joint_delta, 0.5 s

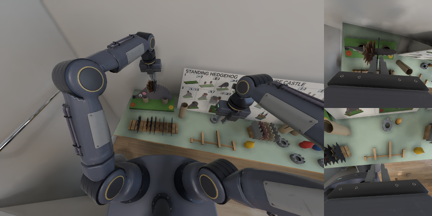R joints -20 -12 -18 119 -24 75 21, 294 -284 226, 0 0 -100, -19 -98 0, 16. L joints -23 41 -1 62 -16 75 21, 578 49 247, 13 -10 -99, -8 -99 9, 7. Torso joints 479. Base. Head 0 54. Camera 45 -1 682, 58 0 -82, 0 -100 0

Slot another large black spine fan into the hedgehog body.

L491423497582496499507501 B500500500 E500500
